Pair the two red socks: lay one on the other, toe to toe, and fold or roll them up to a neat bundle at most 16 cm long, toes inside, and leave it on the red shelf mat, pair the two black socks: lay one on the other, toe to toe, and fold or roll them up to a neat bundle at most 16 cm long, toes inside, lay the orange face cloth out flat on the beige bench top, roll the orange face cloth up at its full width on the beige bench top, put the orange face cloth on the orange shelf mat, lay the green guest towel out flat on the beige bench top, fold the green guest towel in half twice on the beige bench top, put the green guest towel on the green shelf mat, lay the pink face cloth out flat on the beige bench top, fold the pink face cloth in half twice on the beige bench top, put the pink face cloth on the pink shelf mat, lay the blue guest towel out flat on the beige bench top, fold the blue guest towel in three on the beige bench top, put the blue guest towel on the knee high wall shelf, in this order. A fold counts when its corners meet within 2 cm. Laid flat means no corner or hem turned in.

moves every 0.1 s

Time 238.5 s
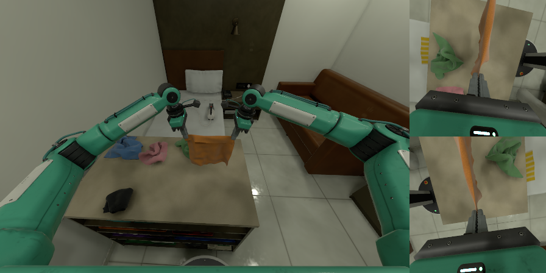C540 R530608371479598501504500600003e617564316 L476608373521598499495500400003e391582322 E500542

hold
hold
hold
hold
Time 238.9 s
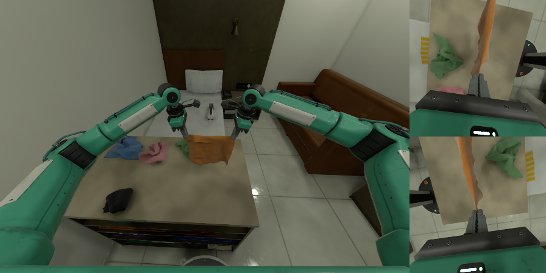C540 R530608371479598501504500600003e617564316 L476608373521598499495500400003e391582322 E500542

hold
hold
hold
hold
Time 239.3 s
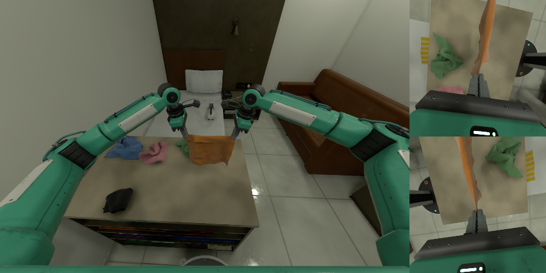C540 R530608371479598501504500600003e617564316 L476608373521598499495500400003e391582322 E500542

hold
hold
hold
hold
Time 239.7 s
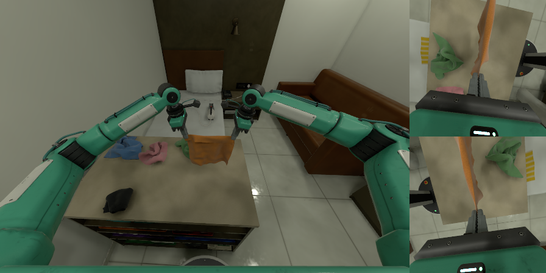C540 R530608371479598501504500600003e617564316 L476608373521598499495500400003e391582322 E500542

R503508506e496500503 L500508506500500501500
R504517514500500498500 L503517514500500502500
R505521518 L505521517500500503500
R505522517501500498500 L505520517e514501506
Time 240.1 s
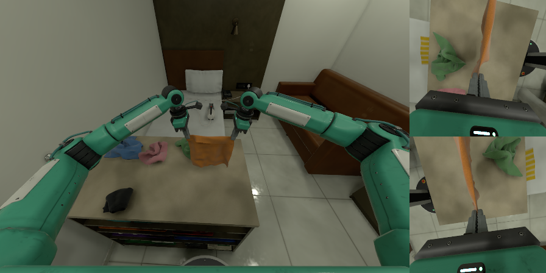C540 R531613376480598500504501600003e615565317 L477613378519598499495500400003e395584323 E500542

R504521512501500498500 L505520512501500502500
R503520506500500498500 L504520506500499502500
R501520498498500498500 L502521498498500502500
R501520492497500498500 L501520492497501502500
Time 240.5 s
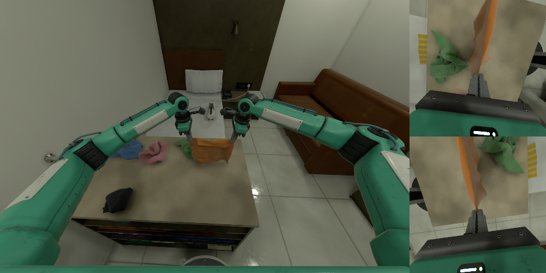C540 R533623379483598499504502600003e613569318 L479622381517599497495498400003e399586324 E500542

R500521486496500498500 L500521485496501502500
R499520481496500499500 L500521481496500501500
R499520479496499499500 L499521480496500501500
R499521478495499499500e500508498 L499521479495501502500
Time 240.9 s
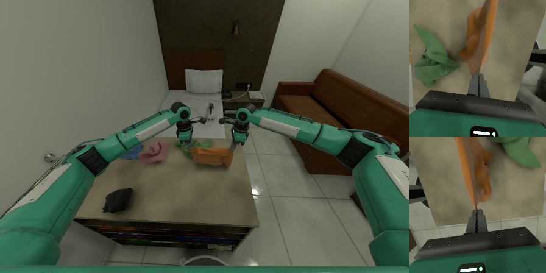C540 R533632372485599493503507600003e614573317 L479632374514599491494492400003e398591322 E500542

R499521479495499499500 L499520479495501502500
R499521479495499499500 L499521480495501501500
R499522479495499499500 L499521480495500501500
R499520479495499499500 L499520479495500502500
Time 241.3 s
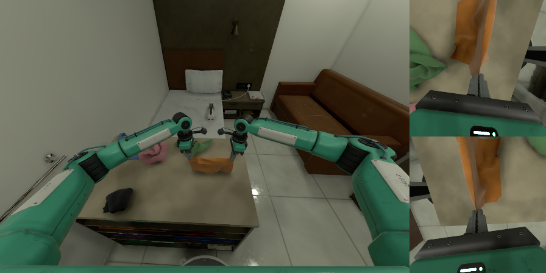C540 R532642363486598486502515599003e614578316 L479642366512598484493485401003e397596319 E500542

R498518478494500498500 L498518478495501502500
R498516477493500498500 L498517476494501502500
R498516476493499498500 L498516476493501502500
R498515476493499499500 L499515476493501502500
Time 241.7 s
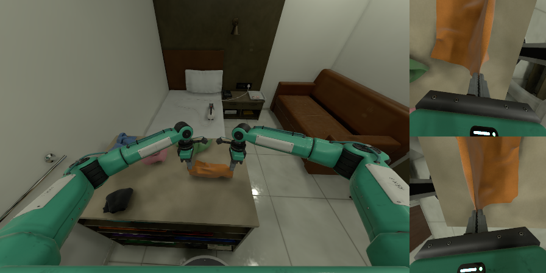C540 R532650354489597476502524597003e614582315 L478650356509597475493476403003e396601317 E500542

R499515476493499499500e498507500 L499514476493500502500
R500515476493499498500 L498515476493500502500e500507497
R499514477493500498500 L498515476493501502500
R498514476493500499500 L499515476493501502500
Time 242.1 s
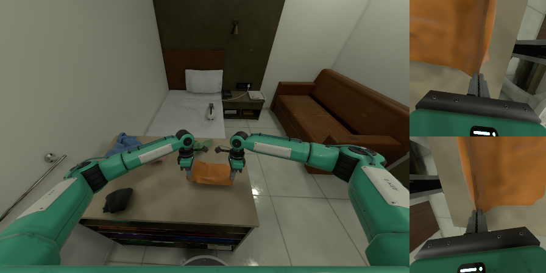C540 R531656345491594468502533594003e613585314 L478655347506594467493467406003e396604315 E500542

R499514476493499499500 L499515475493501502500
R500513476493499498500 L499513475493501503500
R499511476493500498500 L499511476494500503500
R499510476494500498500 L499510476494500502500
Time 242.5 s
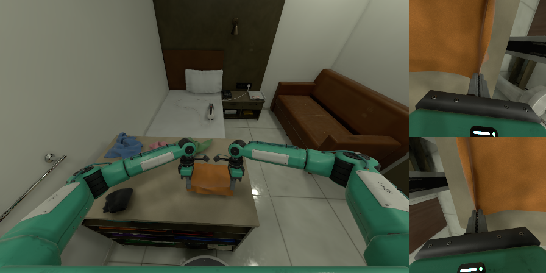C540 R531663334494590457502544590003e613589313 L477662336502590457494457410003e396608312 E500542

R499508476495500498500 L499508477494500502500
R499507476495500498500 L499507476494500503500
R500507477494499498500 L499507476495500503500
R500506478494499498500 L499506478495500502500
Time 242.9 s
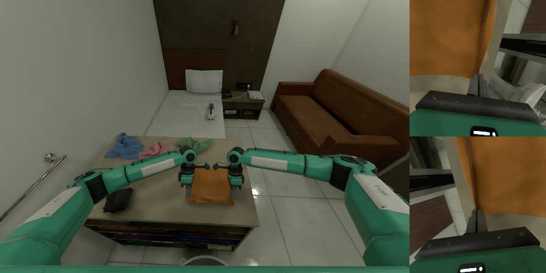C540 R531666324497586450503551586003e612593311 L477666326498586449495449414003e396612310 E500542

R499504486 L499503486
hold
R500499499
hold
hold
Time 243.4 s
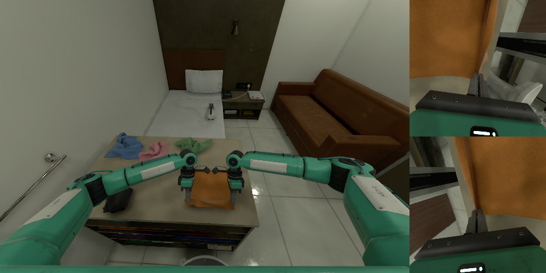C540 R531667321498585447503553585003e612594311 L477667323498585447496447415003e396613309 E500542

hold
L500500499
hold
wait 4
R499503501503500499500 L500503501503500500500
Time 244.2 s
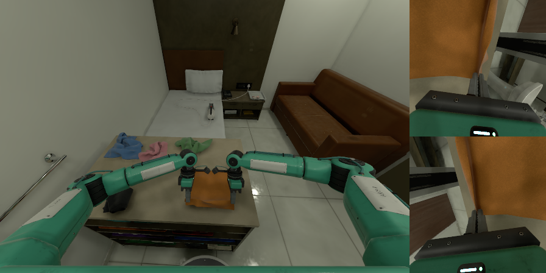C540 R531668321498585447503553585003e612594311 L477667323498585447496447415003e396613309 E500542

R499507502506500499500 L500507503506500500500
R499509503508500500500e501498500 L500509503508500500500
R500509503508500500500 L500509503508500500500
R500508503508500500500 L499509503508500500500
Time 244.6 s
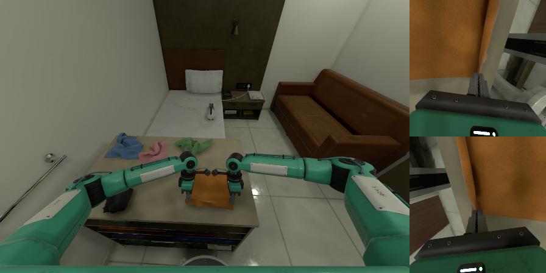C540 R530672323498590457504543590003e613594311 L477672325498590457496457410003e395614308 E500542

R500508502509501500500 L499509503509500499500
R500507503512501499500 L500508503512500499500
R500506503515500499500 L500507502515500500500
R500506503517499499500 L500505502517500500500
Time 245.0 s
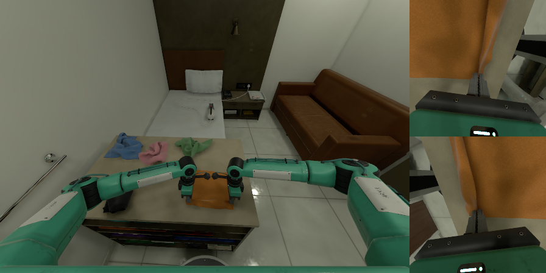C540 R531675324499597475504525597003e615594309 L477675326498597475496475403003e392614306 E500542

R500506503518500499500 L500505503518500499500
R500505503518500500500 L499505504518500499500
R500504502516500500500 L499504503516500499500
R500504501510500499500 L500502501510500500500
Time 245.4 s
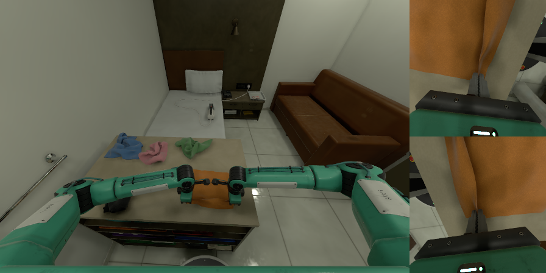C540 R530677326500600499505501600003e617594308 L477677328500600499495499400003e388614304 E500542

hold
L500503500500500500500
hold
L499502500
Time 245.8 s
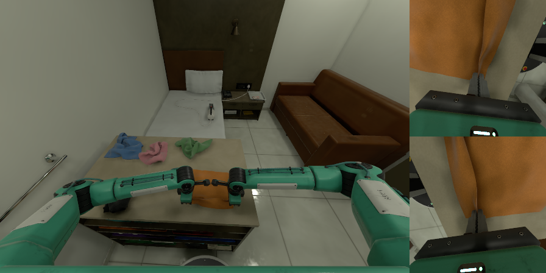C540 R530677326500600500504500600003e617595308 L477677328500600500495500400003e388614304 E500542

R501504500500500500515 L499502500500500501514
R500504499500500500506 L499502498500500501506
R500503497500500500509 L500502495
R500503494 L499502493
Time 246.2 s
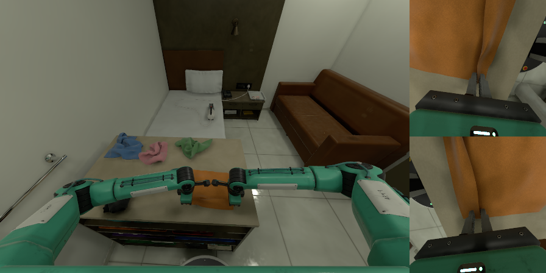C540 R530677326500600501504499600015e617595307 L477677328500600500495500400007e388614303 E500542

R500503493499500500508 L499502494499500500516
R501503493 L499502494
R501503493500500500508 L500502494500500500518
R500503493e499500501 L500502494
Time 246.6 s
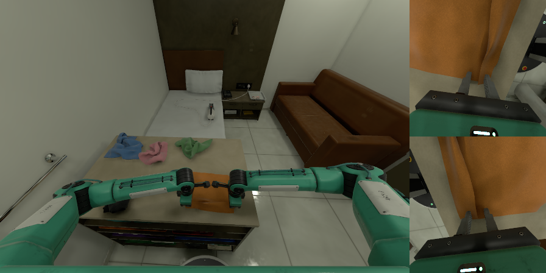C540 R530677324499600501504499600030e618595307 L477677326500600501495501400031e387615302 E500542

R500503493499500499508 L499502494499500500508
R500503494 L499502494
R500503494499500500508 L499502494500500500508
R500503493 L500502494
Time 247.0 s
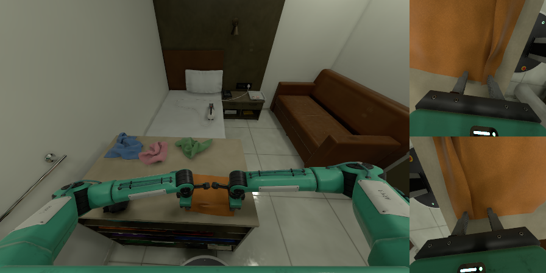C540 R530677322500600500504500600045e618594307 L477676324500600501495501400046e387615302 E500542

R501502493 L500501494e500498502
R501497495 L499496496
R501491497 L499490498
R500486498 L499486499
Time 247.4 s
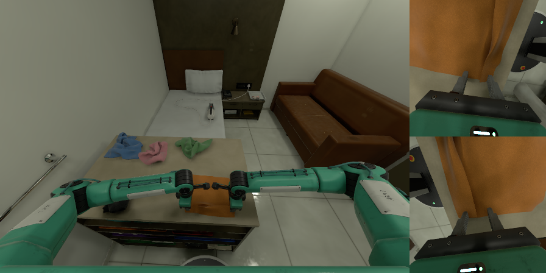C540 R530675321500600500504500600046e619594307 L477674323500600500495500400046e386614302 E500542

R501483499 L499483500
R504474506 L496474505
R508464513 L493465512
R509459515 L491460515
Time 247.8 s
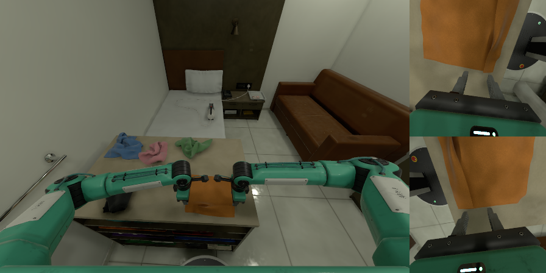C540 R533662324500600500504500600046e621588307 L475662326500600500495500400046e384609305 E500542

R509460514 L491459515
R509460513e508475502 L491459515
R509462512 L492462514
R506476508 L495476508
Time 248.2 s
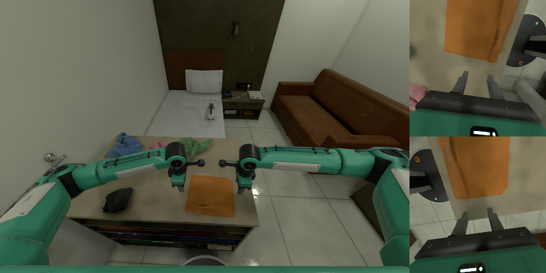C540 R536646330500600500504500600046e625578307 L471646332500600500495500400046e382601309 E500542

hold
R500499500
hold
hold
hold
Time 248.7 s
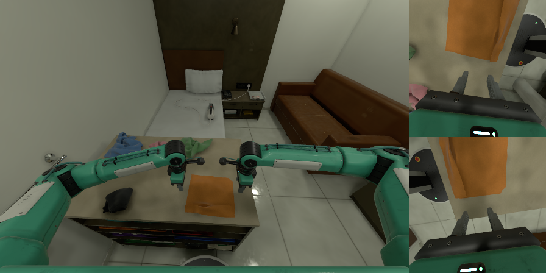C540 R537645331500600500504500600046e626576307 L471644333500600500495500400046e382600309 E500542

R497502505500507499506 L505502495500493500506
R494504512500515498512 L510504490500486499511
R492504515500517498500 L511505488501483498500
R491504515500517499505 L510505488501482498506
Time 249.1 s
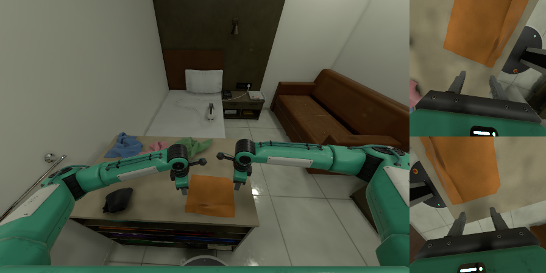C540 R534646336502600499524500597063e622578310 L475646329502600501515501401063e384603308 E500542

R491504514499518499500 L511505488501482498500
R492504514499518499506 L512505488501483498506
R492504515500517499500 L512505488500483498500
R493504515500517498506 L511505488500483498505
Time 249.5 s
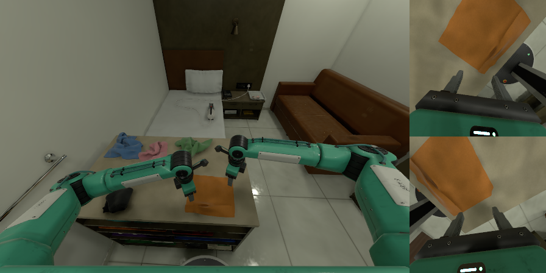C540 R531648343503600497549501587075e617581313 L480649325504600502541500409074e387609307 E500542

R492504515500517498500e485502509 L511505488501483498500
R492504514500517499505 L510505488501483498506
R491505513500517499500 L510506488501483498500
R491507511499517499505 L511507489501483498505
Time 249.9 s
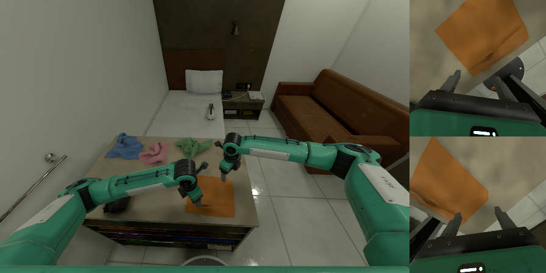C540 R527652349505600495570500571085e611583317 L485652320506600505563500422085e391615304 E500542

R489508509499517499500 L513509491501483499500
R487510506499518499505 L513510492502483499504
R485512503499518499500 L513511493502484499500
R484513501499518499504 L513513493502484499505
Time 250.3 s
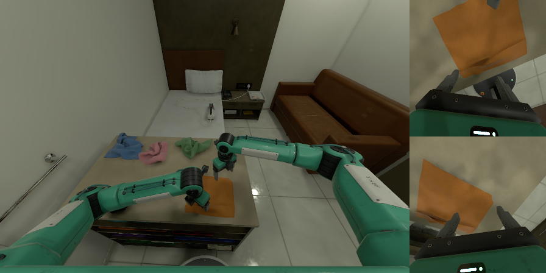C540 R522657352504600492587500550094e604588319 L490657317506599509580501441094e397622301 E500542

R484513501499518500500 L514513494502484499500
R485513501499518500505e485510504 L513513494502484499505e514514495
R485514501499518500500 L513513494502484499500e514513494
R485513501499518500505 L513513494502483499504
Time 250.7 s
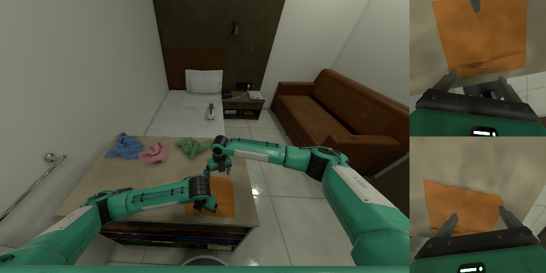C540 R515662353502599489597501525104e598592320 L496663315504599513593501462103e403628298 E500542

R485513501499518499500 L514512494502483499500
R485514501499517499504 L514512493502484499505
R486513501499517500500 L512512494502484499500
R489513501499517500500 L510512495502485499500
